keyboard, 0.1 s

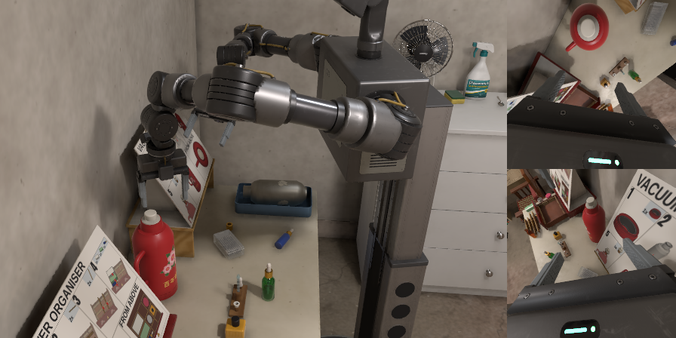R -136 732 1446, -34 61 -71, -90 -1 43, 110. L -212 749 1145, -1 100 0, 93 1 37, 93. Base. Camera 1955, 1 50 87, 100 -1 0

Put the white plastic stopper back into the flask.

L> d10 r5 s12 z4
